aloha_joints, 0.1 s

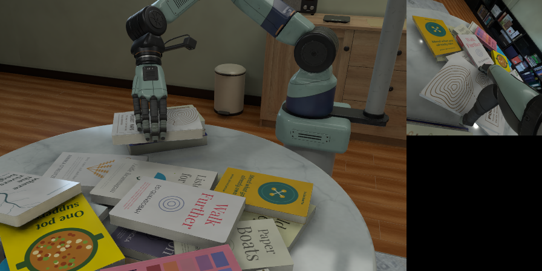R joints 3 58 73 93 -28 48 -52, 333 435 122, 1 -1 -100, -47 88 -1, 96, tips 16 -20 119, 21 115 117, 4 114 122, -13 115 117, -28 109 99. Camera -39 1197 505, 29 -85 -44, -94 -33 1
[0.051, 1.005, 1.279, 1.629, -0.493, 0.832, -0.906, 1.00, 0.016, -0.020, 0.119, 0.021, 0.115, 0.117, 0.004, 0.114, 0.122, -0.013, 0.115, 0.117, -0.028, 0.109, 0.099]

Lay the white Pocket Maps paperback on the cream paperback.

[0.159, 1.021, 1.322, 1.664, -0.485, 0.892, -0.998, 1.00, 0.013, 0.007, 0.125, 0.020, 0.104, 0.121, 0.004, 0.098, 0.125, -0.012, 0.112, 0.118, -0.028, 0.109, 0.099]
